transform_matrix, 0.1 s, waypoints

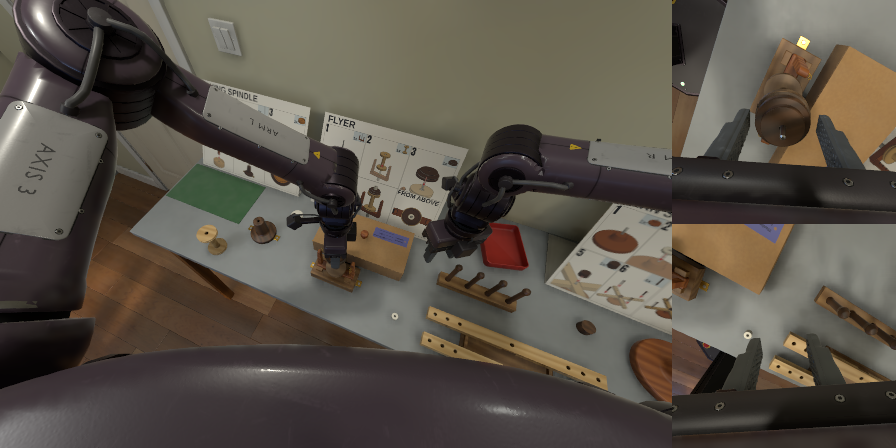R 396 -216 216, 0 0 -100, 26 -97 0, 44. L 422 19 158, 0 1 -100, 100 3 0, 66. Base. Head 3 57. Camera 126 2 750, 54 3 -84, 5 -100 0
right matrix: 0.967 0.256 0.002 0.396 0.256 -0.967 0.002 -0.216 0.002 -0.001 -1.000 0.216; gripper: 0.044
left matrix: -0.029 1.000 0.005 0.422 1.000 0.029 0.005 0.019 0.005 0.005 -1.000 0.158; gripper: 0.066
base: 0.000 0.000 0.000
head: 0.053 1.001

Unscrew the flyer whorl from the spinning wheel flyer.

right matrix: 0.967 0.255 0.002 0.397 0.255 -0.967 0.002 -0.217 0.002 -0.001 -1.000 0.215
left matrix: 0.254 0.967 0.004 0.422 0.967 -0.255 0.004 0.019 0.005 0.003 -1.000 0.158
head: 0.063 0.998
